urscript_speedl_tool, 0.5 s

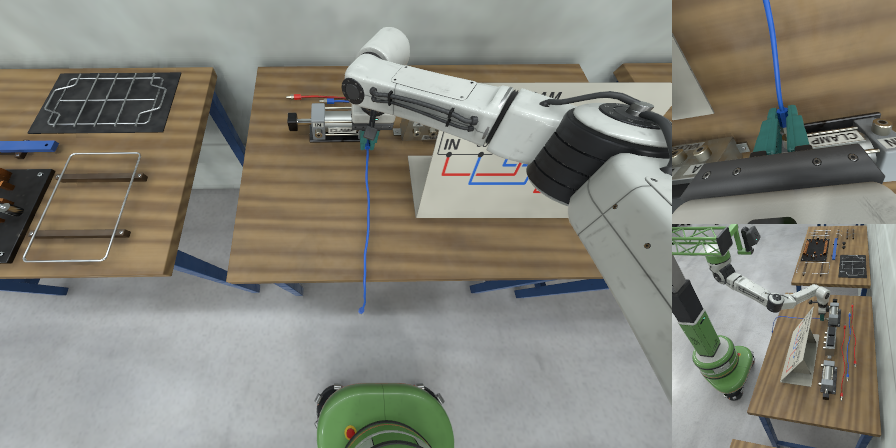R 83 523 433, -1 100 -1, -100 -1 -1, 14. Base. Head 0 69. Camera 1434, 0 93 36, 100 0 0

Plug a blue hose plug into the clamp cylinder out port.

speedl(in_tool([-0.006, 0.003, 0.002, -0.01, 0.00, 0.00]), a=5)
rq_move(254)
set_base([0.000, 0.000, 0.000])
set_head([0.00, 0.00])
